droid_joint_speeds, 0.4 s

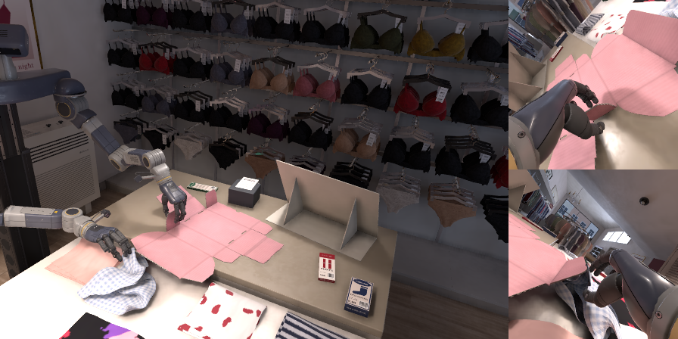R joints 28 32 -71 72 -60 -39 94, 674 -108 41, 74 -4 -67, 67 -3 74, 38, tips 15 20 124, 24 73 126, 6 73 126, -10 40 66, -22 39 60. L joints 14 49 -34 64 20 -69 10, 669 152 50, 0 0 -100, -99 13 0, 39, tips 15 -17 124, 24 -72 125, 6 -71 125, -10 -40 65, -22 -39 60. Torso joints 611. Base. Camera 1460 -783 820, -40 82 -41, 88 46 7

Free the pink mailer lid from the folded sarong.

[0.00, 0.00, 0.00, 0.00, 0.00, 0.00, 0.00, 0.73, 0.001, 0.013, -0.001, 0.000, -0.018, 0.000, 0.000, -0.017, 0.000, 0.000, 0.000, 0.000, 0.000, 0.000, 0.000, 0.00, 0.00, 0.00, 0.00, 0.00, 0.00, 0.00, 0.72, -0.002, -0.006, 0.002, 0.000, 0.004, 0.001, 0.001, 0.005, 0.001, 0.000, 0.003, 0.005, 0.003, 0.000, 0.003, 0.000, 0.000, 0.000, 0.000]
